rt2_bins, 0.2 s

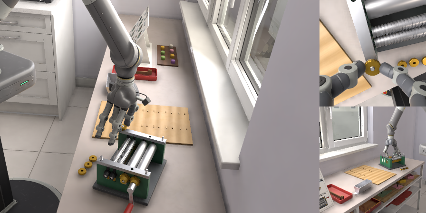R 479 236 146, 0 0 -100, -14 -99 0, 22, tips 0 -24 175, 30 99 175, 0 21 178, -30 97 176. Base. Camera 961 -597 858, -32 78 -54, 89 44 10

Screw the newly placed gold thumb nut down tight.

0 128 128 128 128 128 100 244 128 128 128 128 128 128 128 128 128 128 128 128 128 128 128
